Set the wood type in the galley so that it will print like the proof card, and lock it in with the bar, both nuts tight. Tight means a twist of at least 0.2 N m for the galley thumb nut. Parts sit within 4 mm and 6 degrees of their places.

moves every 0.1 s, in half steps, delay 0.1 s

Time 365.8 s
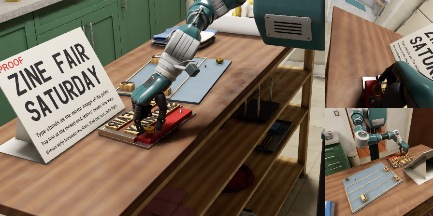C524 R484655563500600499408500461018t516524624i515570626m507543568r490541560l478541554e533595652

R500500498502486500500t499500500r500498504l501498503
R502500498500472500500m500500502l501499503
R500500500500462500500r500500502
R502502498500460500500m499500502r500501501l500500501
R501502496500460500500m499500502r500501501l500500501
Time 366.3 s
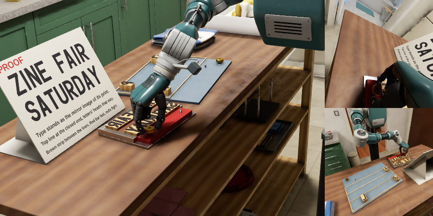C524 R484655564500600500418500443018t515524624i515570626m507543572r490539565l479539559e532590654

R501502496500462500500m500500502r500501501e485452505
R500500498500462500500
R498498498500462500500
R500498498500460498500
R500498498500460498500
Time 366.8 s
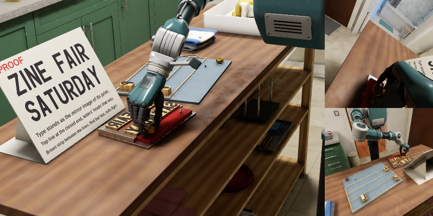C524 R484655564500600500441500419018t515524624i515570626m507543574r490540566l479539560e527578654

R500500498500462500500
R500500498500462500500e488478491
R500498498500462500500e497506495
R500498498500462500500
R503500497500462500500
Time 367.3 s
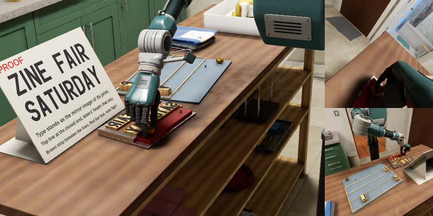C524 R484655564500600500471500404018t515524624i515570626m507543574r490540566l479539560e524573652

R503500495500462500500
R503500495498474500500
hold
R500500498
Rt500502500i500496500
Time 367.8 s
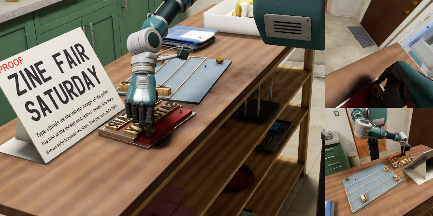C524 R484655563500600499492499400018t515524624i515570626m507543574r490540566l479539560e525577651

Rt500504500i500494500
Rt500504500i500494500
Rt499504500i500494500
Rt500499500i501494500
Rt500504499i501494498
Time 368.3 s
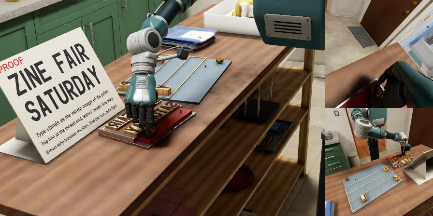C524 R484655563500600499491499400012t515526625i515564626m507543574r490540566l479539560e525577651

Rt501513497i502487496m500500498r500500498l500500498
Rt502521494i503481493m500500497r500500497l501500497
R502500498502502500500t502522493i503480492m500500497r500500497
R502500498502516500500t502523493i504479492m500500497r500500497l501501497
R501498496502530500500t502522493m500500497r500500497e495470503
R500498498500538500500i503479492m500500497r500500497l500500498
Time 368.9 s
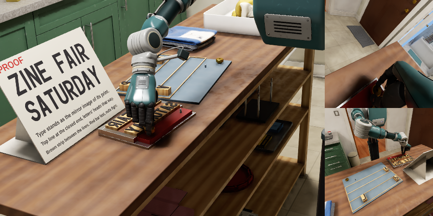C524 R484655563500600500484500401010t515528624i517562626m507544570r490540562l479540556e524574652

R502500498500538500500m500500497r500500497l500500498
R502500498500538500500
R502500500500538500500t505522493m500500497r500501498l500501498e505496507
R502500498500538500500
R502500498500540500500
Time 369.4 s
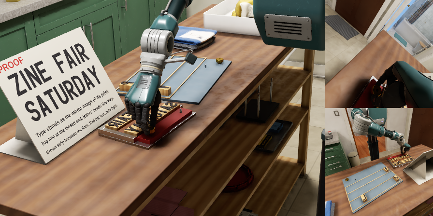C524 R484655563500600500454500411010t514528624i515562625m507544565r490541558l479540553e525572653

R502500498500540500500m500501498r499501499l500501499
R502500498500540500500
R502500498500540500500
R502500498500540500500r500501499l500500499
R503500497502540498500
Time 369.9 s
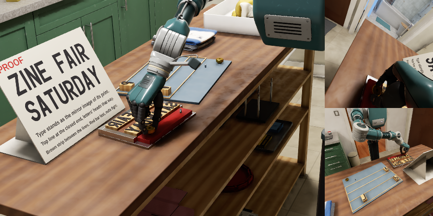C524 R484655564500600499427499432010t515528624i515562625m507545563r490542557l478542552e530585655

R504500499502540498500
R505498497500540500500e505532487
R502498498500536500500
R503498497500524500500
hold
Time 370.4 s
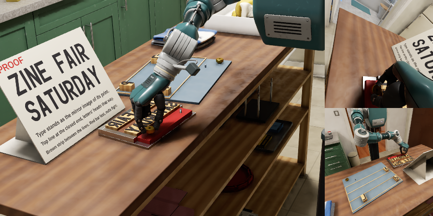C524 R484655564500600499409500459010t515529624i515563626m507545563r490542556l478541551e531593652

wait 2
Rt502511497i502489497
Rt500499500i500499500
Ri500501500
Rt500498500i500501500
Rt500498500i500501499
Rt500497500i500501499
Rt500497500i500505499m500500502r500500503l500499503
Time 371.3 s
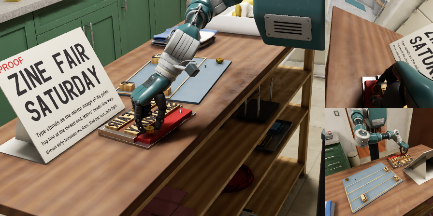C524 R484654563500600499408500461015t515525624i515566625m507545563r490542556l478541551e531593652

Rm500498507r500499504
Ri500503500m500498508r500497504l501498506
Rm499499507r500499505
R500500498502492500500i500499500m499501504r500499505l500500503
R500500498502478500500m500500502r500501503l500500502
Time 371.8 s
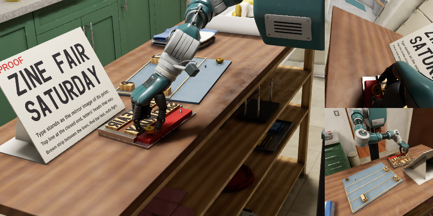C524 R484655563500600500409500459018t515523624i515571625m506543572r490540563l478539557e531593652

R500500498500466500500m500501502r500500502
R500500498500462500500r500500502l501500501
R500500498500460500500l501500501
R501500496500460500500
R501500496500460500500e483448502
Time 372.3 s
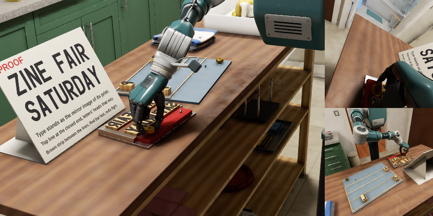C524 R484655564500600500426500433019t515523624i515570625m506544574r490540566l479539559e530585655

R501500496500462500500
R500500498500462498500
R502500498500462498500
R500498498500462500500
R502500498500462500500e486470489
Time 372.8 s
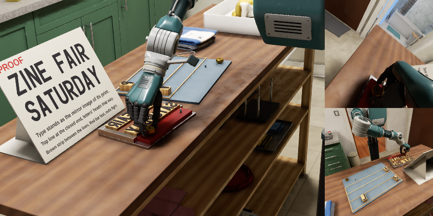C524 R484655564500600500452500412019t515523624i515570625m506544574r490540566l479539559e524571652

R500500498500462500500
R502502498498462500500
R500500498500460500500
R503500497500460500500
R503498495500468500500
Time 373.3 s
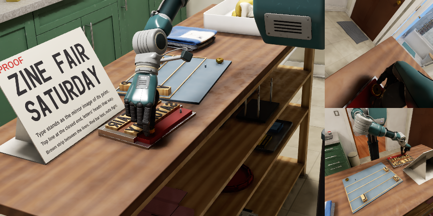C524 R484655564500600500484500401019t515523624i515570625m506544574r490540566l479539559e523572651

hold
R500500498500494500500
hold
R502500498t500504500i500496500
hold
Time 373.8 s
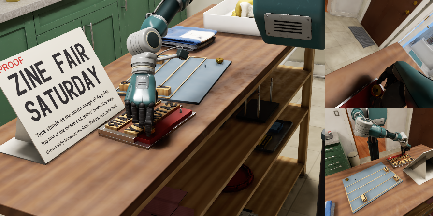C524 R484655564500600500492500400017t515524624i515569625m506544574r490540566l479539559e524575651

Rt500504500i500496500
Rt500504500i500496500
Rt500499500i500496500
Ri500496500
R501500496500508500500t500505499i500496499r500500499
R500500498502524500500t501514497i502489497m500500497r500500497l500500498
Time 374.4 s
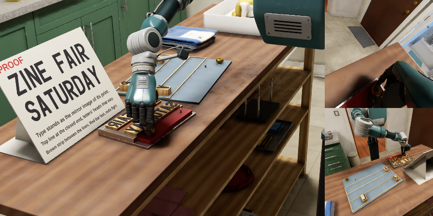C524 R484655563500600500491500400013t515526624i515564626m506544574r490540566l479539559e524574651

R500500500502536500500t502522494i503482494
R502498498500538500500i503481493m500500497r500500497l501500497e501480506
R502498498500538500500t503521493i503479492m500500497r500500497e506498510
R500498498500538500500m500500497r500500497l501500498
R501498496500540500500m500500497r500500497l500500498
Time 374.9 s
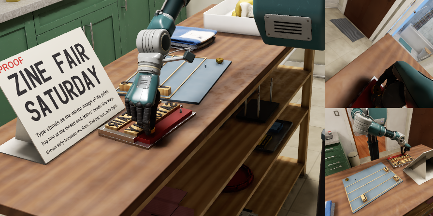C524 R484655564500600500463500407009t514529624i516563625m506544570r490540562l480539556e524571652

R501498496500540500500i503480493m500500497r500500497l500500498
R501498496500540500500
R501498496500538500500t504521493m500500497r500501497l500501498
R501498496500538500500
R500498498500540500500m500500497l500501498
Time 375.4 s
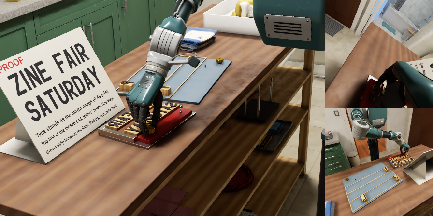C524 R484655564501600500434500425010t514529624i516563625m506544565r490541558l479540553e529582655

R500498498502540500500
R501500496502540500500m500501498r499501499l500501499
R501500496500538500500e505532487
R500498498500538502500
R500498498500530502500t504521493r500502499
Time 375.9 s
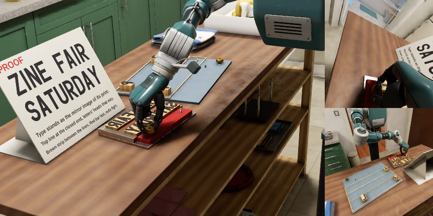C524 R484655564501600499413500451010t514529624i516563625m506545562r490542556l478541551e531592653

R501498496502516500500
hold
hold
R500498498500500500500t503516496i502485495
Rt501505499i501495499
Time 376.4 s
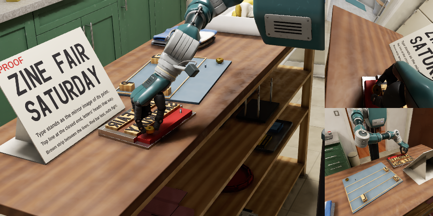C524 R484655564500600500408500461010t515529624i516563625m506545562r490543556l478541551e531594652

Rt500499500i500501500
Rt500499500i500501500
Rt500499500i500502500
Rt500498500i500502500
Rt500497500i500503500
hold
Ri500502500m500499505r500499502l501498502
Rm500499506r500498506l500498505
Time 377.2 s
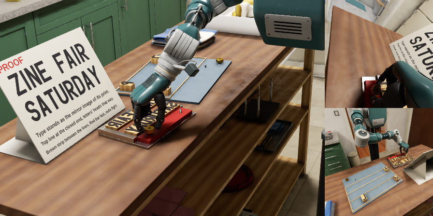C524 R484654564500600499408500461018t514524625i516569626m506545563r490543556l478541551e532593652

R503502497500498500500t501500500m500500506r500498504l500498505
R503502497500486500500m500500506r500497504
R502502498500472500500m500500505r500498503l501500502
R500500500500462500500m500499504r500499503l501500502
R500500498500460500500i499500500m500500502e489456512
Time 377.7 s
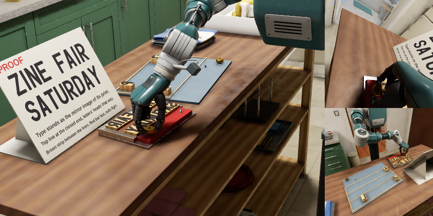C524 R484655564500600500416500447018t515524625i516569626m507544573r490539563l479539557e531590654

R499498496500460500500r500500502l500500502
R499498496500462500500m500500501
R501500496500462500500r500501501
R500500498500462500500r500501501l500500501
R500500498500460500500
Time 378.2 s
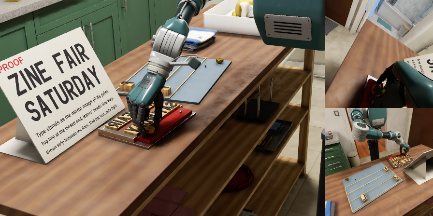C524 R484655563500600500438500421018t515524625i515570626m507543574r490540565l479539559e527579654

R500498498500462500500
R502500498500462500500e479454485
R502500498500462500500e488478489
R500500498500462500500
R501500496500460500500
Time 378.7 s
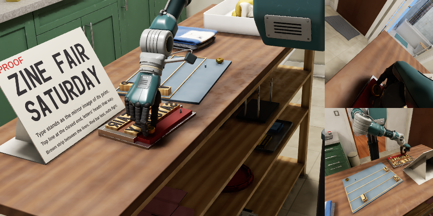C524 R484655564500600500467500406018t515524625i515570626m507543574r490540566l478539560e523570652

R503500497500460500500
R503500497500462500500
R503500497500476500500
hold
hold
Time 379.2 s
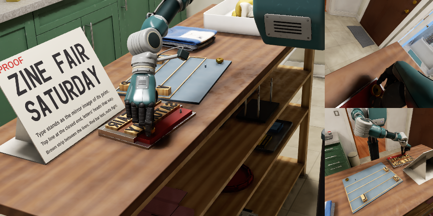C524 R484655563500600500491500400018t515524625i515570626m507543574r490540566l478539560e524575651

Rt500503500i500496500
Rt500506500i500494500
Ri501494500
Rt500501500i501494500
Rt500502499i500498499
